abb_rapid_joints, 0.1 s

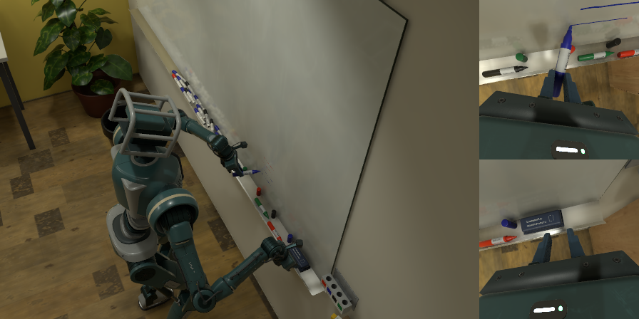R joints -3 44 11 114 42 -78 9, 456 -418 853, 56 0 -83, 0 -100 0, 31. L joints 59 35 -70 117 -134 85 52, 461 75 888, 42 -17 -89, -37 -93 0, 18. Torso joints 375. Base. Camera -232 -1250 2519, 32 62 -72, 90 -44 2
T_ROB_R: MoveAbsJ [-3.2,44.1,11.4,113.7,42.5,-78.0,8.9], vmax, fine, tool0;
T_ROB_R: g_MoveTo 30.7;
T_ROB_L: MoveAbsJ [58.9,34.9,-69.9,116.9,-133.6,85.2,51.9], vmax, fine, tool0;
T_ROB_L: g_MoveTo 18.0;
Set_torso [374.6];
Set_base [0.0,0.0,0.0];

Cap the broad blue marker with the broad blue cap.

T_ROB_R: MoveAbsJ [-2.4,43.7,10.2,114.1,41.5,-78.4,9.9], vmax, fine, tool0;
T_ROB_L: MoveAbsJ [58.8,35.0,-69.9,117.3,-134.0,85.5,52.5], vmax, fine, tool0;
T_ROB_L: g_MoveTo 0.0;
Set_base [0.0,0.1,0.0];
